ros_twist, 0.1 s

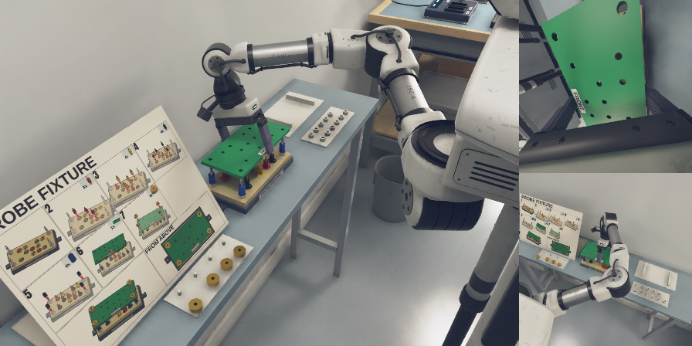R 692 -134 91, -33 0 -94, 94 -1 -33, 108. Base. Camera 209 619 710, 41 -68 -61, -86 -51 -1

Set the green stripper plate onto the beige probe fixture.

twist: {linear: {x: -0.005, y: 0.001, z: -0.026}, angular: {x: 0.02, y: 0.06, z: 0.00}}
gripper: {position: 0.098}
cmd_vel: {linear: {x: 0.000, y: 0.000}, angular: {z: 0.00}}
